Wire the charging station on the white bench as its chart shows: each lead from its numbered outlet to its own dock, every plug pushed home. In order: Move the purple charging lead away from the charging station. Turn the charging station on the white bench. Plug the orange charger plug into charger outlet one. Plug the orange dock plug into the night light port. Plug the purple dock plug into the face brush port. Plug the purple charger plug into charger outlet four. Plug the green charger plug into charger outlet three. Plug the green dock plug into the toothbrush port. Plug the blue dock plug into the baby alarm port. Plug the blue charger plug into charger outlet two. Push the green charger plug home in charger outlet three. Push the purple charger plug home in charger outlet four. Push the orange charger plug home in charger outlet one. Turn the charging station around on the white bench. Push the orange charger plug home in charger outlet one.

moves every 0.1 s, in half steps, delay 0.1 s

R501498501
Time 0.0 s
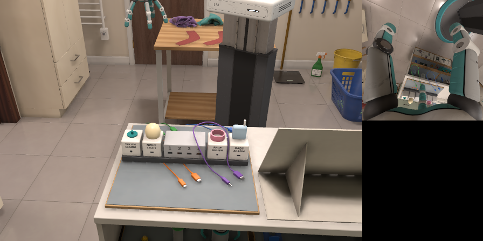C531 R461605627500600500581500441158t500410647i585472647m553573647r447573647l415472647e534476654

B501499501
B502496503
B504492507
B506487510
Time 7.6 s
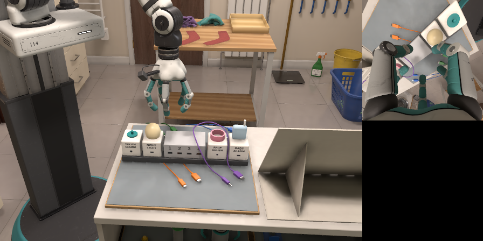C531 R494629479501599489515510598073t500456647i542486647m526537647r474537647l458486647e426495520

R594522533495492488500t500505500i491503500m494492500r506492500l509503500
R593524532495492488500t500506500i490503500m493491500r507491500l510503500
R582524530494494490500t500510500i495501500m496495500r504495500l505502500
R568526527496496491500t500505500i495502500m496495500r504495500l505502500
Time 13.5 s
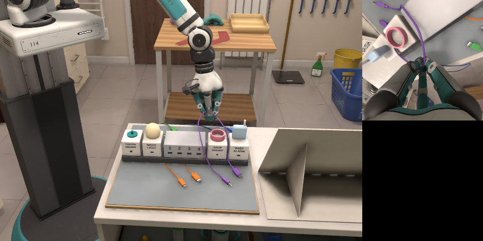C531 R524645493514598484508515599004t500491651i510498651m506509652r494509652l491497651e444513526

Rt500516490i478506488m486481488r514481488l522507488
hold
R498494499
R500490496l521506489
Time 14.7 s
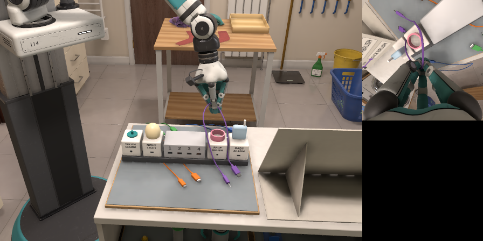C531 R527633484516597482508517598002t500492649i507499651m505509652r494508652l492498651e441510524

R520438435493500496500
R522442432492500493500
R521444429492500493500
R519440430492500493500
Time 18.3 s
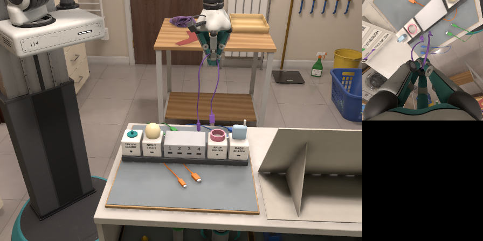C531 R524597493504600495507505600002t500492649i507499650m505509652r494508652l492498651e432497528

R491520507
R486538512
R483554518
R482568522
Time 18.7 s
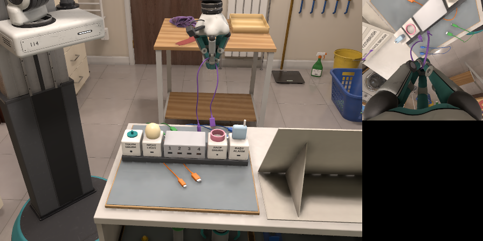C531 R523602494504600495507505600002t500492649i507499650m505509652r494508652l492498651e432497529

R482574526501500498500
R481570533
R479562539
R477556551
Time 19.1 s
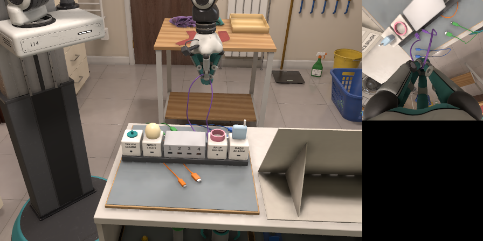C531 R520617500505600495507505600002t500492649i507499650m505509652r494508652l492498651e435499529

R475552562500498500500
R472546567502494501500
R471546569503492502500
R470548570502486504500
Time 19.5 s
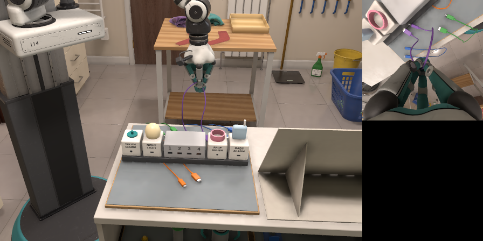C531 R515629512504600495505504600002t500492649i507499650m505509652r494508652l492498651e437500534

R471550571504480505500
R472552570504480505500
R472554567505482503500
R473558565503488502500
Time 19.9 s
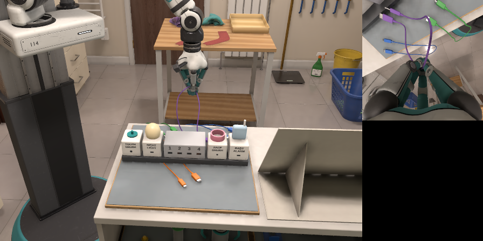C531 R509641528501600498492502600002t500492649i507499650m505509652r494508652l492498651e440503539

R475560562502494501500
R477562558
R478564552
R481566544
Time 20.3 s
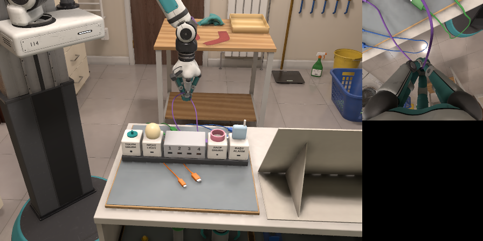C531 R504654541500600499486501599002t500492649i507499650m505509652r494508652l492498651e445508545

R483566536
R487560530
R488550523
R491534515
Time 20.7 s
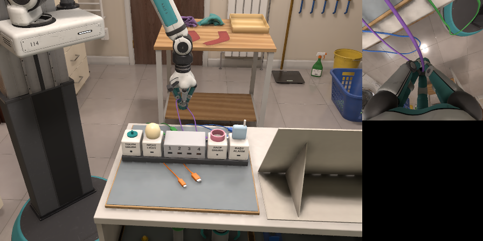C531 R501669550500600500486500599002t500492649i507499650m505509652r494508652l492498651e450518550

R495520509
R498508503
hold
hold
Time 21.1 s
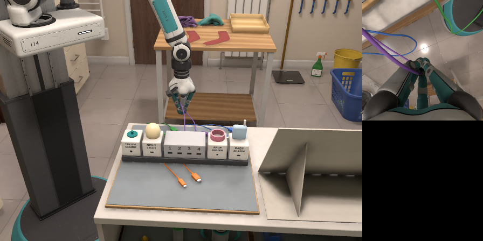C531 R500675552500600500486500599002t500492649i507499650m505509652r494508652l492498651e452522551

hold
R497498498502498501500t500512492i483504491m489483490r512484490l518505490
R498498496t500500496i496500496m497494495r504495495l505501496
R499498495t500485498i514494498m508509497r493510497l487495498
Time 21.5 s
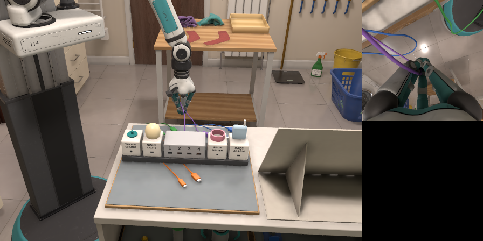C531 R500675552500600500486500599002t500492649i507499650m505509652r494508652l492498651e452522551

R498498492t500481499i516494495m510511494r491512494l484495495
R500498488t500482500i520494497m512515496r489516496l480494496
R501498487t500489499i514495498m509512498r491512498l486496498
R502494485r495507500
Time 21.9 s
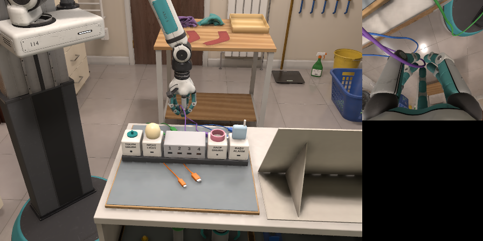C531 R501675550500600501485499599029t500474648i520494647m512517646r488517646l480493647e452522550

R500488484i503499500
R498466487
R495446492
R495426497
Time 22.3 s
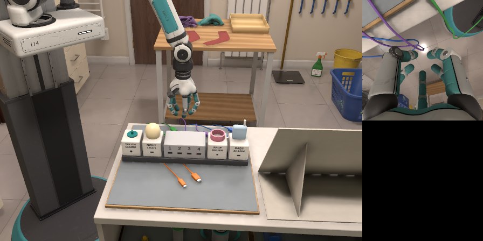C531 R501672547500600501486499599043t500470646i528491647m518524646r483524646l472491647e451520548

R496420500
R497446501
hold
R497498501
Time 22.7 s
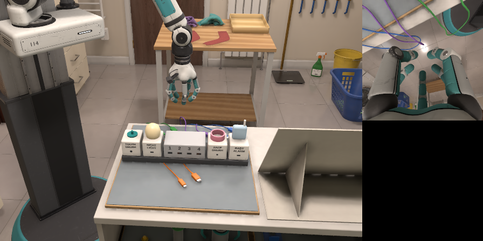C531 R501657547500600500486500599044t500470646i528491647m518524646r483524646l472491647e445509548

hold
hold
R497490501
R498480499t500499500i501500500r499501500l499500500
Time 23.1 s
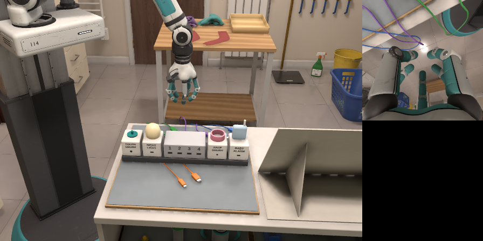C531 R501657547500600500486499599044t500470646i528491647m518524646r483524646l472491647e445509548

R500466496
R501458491t500498500i502499500m501501500r499502500l498499500
R500456481500498500500t500497500i504499500m502503500r498503500l496499500
R499462471500496500500t500498500i502499500m501502500r499502500l498499500
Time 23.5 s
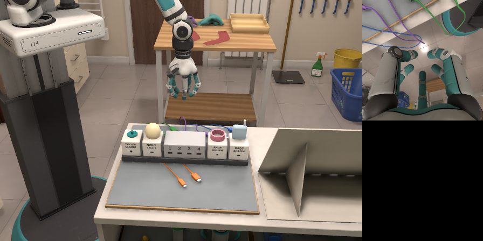C531 R502651546500600500485499599045t500469646i529491647m518525646r482525646l471491647e442505547

R498474460501494503500t500496500i504499500m503504500r497504500l495498500
R498484452501492503500t500498500i502499500m501502500r499502500l498499500
R499488451500492500500t500495500i505498500m503504500r497504500l495498500
R499488451500492500500t500498500i502499500m501501500r499501500l498500500
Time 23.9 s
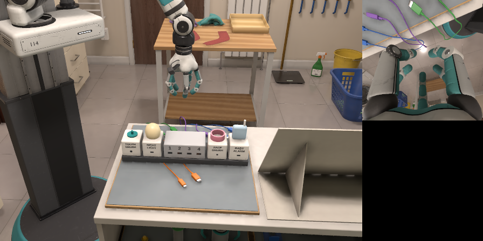C531 R502646537498600501481499598053t500465646i533489647m520528646r480528646l467489647e440502543

R499488451500492500500t500496500i504499500m503504500r497504500l496499500
R499488451500492500500t500499500i502500500m501502500r499502500l498500500
R501488452500492500500t500495500i505499500m503504500r497504500l495498500
R501488452499492502500t500498500i502499500m501501500r499501500l498499500
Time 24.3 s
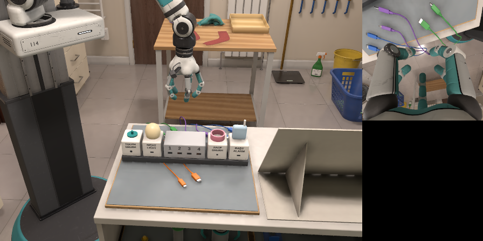C531 R502643527498600501475498597061t500461646i536488647m522531646r477531646l464488647e439502538

R499488451499492502500t500496500i504498500m503504500r497503500l496498500
R499486451500490500500t500499500i501499500m501502500r499501500l499499500
R498486448501490498500t500496500i504499500m503504500r497504500l496499500
R497486450500492500500t500498500i502500500m501501500r499502500l498500500
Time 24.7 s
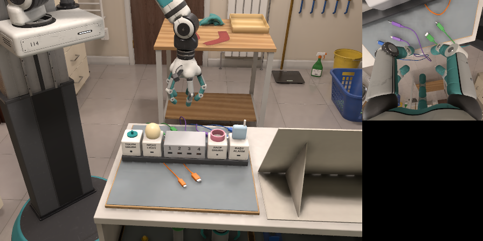C531 R503641516498600501469498595068t500458646i540487647m525534646r475534647l460487647e438502532

R499488451498492499500t500495500i505499500m503503500r497504500l495499500
R499488451498490499500t500499500i502499500m501501500r499501500l498500500
R499488451500490500500t500496500i504498500m503504500r498504500l496499500
R500486449501492498500t500499500i501499500m501502500r499501500l499499500
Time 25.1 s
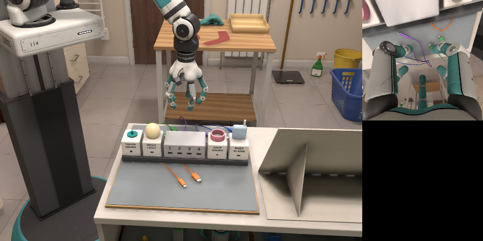C531 R503639505498600501462498593075t500454646i544486647m527537647r473537647l456486647e437503527

R497488450499492497500t500495500i504499500m503504500r497504500l496498500
R496488449498490499500t500499500i501500500m501501500r499501500l498499500
R497488450498490499500t500496500i505499500m502503500r497504500l495499500
R499488451498490499500t500499500i502499500m501501500r499501500l498500500
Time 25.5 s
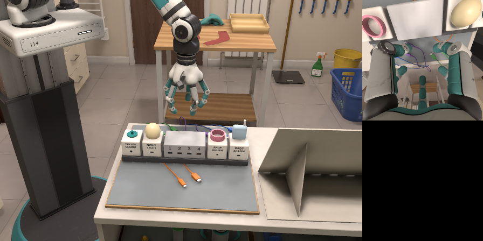C531 R503637494499600501456499590082t500451646i546485647m529540647r471540647l454485647e436504522

R497490450498490499500t500495500i505498500m503504500r497504500l496499500
R497494454499490497500t500499500i501500500m501502500r499501500l499499500
R498500464t500496500i504499500m503504500r497504500l496498500
R498506476500496500500t500494500i506498500m504505500r496505500l493498500
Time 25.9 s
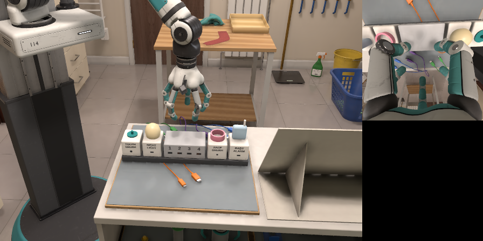C531 R504635483500600500449500586088t500448646i550484647m531542647r469542647l451484647e435505518

R497510486500496500500t500490500i510497500m506508500r494508500l490497500
R497510493t500489500i511496500m506509500r494509500l489497500
R498504499t500488500i511496500m507510500r493510500l489496500
Rt500489500i511496500m507510500r493510500l489496500
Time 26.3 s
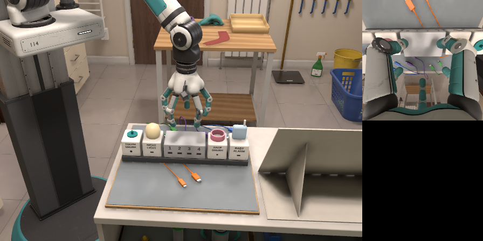C531 R504637479500600501447499585106t500439647i558481647m536549647r464549647l442481647e435507515

R497498501t500489500i511496500m507510500r493510500l489496500
Rt500489500i512496500m507509500r493510500l489496500
Rt500487500i511497500m507509500r493509500l489497500
Rt500489500i511497499m507509500r493509500l489497499
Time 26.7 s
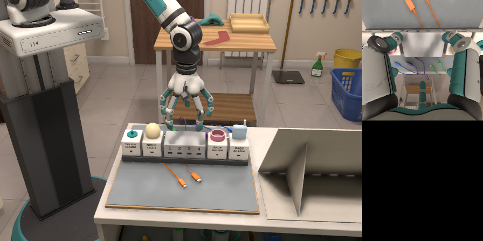C531 R504637479500600500447500585135t500425647i571476647m544561647r456561647l429477647e436508515

Rt500492500i510497499m506509499r494509499l489497499
Rt500494500m504506500r496506500
R496498500498500499500
R495500501
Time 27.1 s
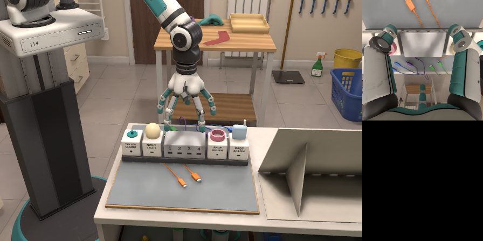C531 R504637479500600500447500585158t500412647i584473646m552572646r448572646l415473646e436508515

hold
hold
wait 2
R496500500
R497506501
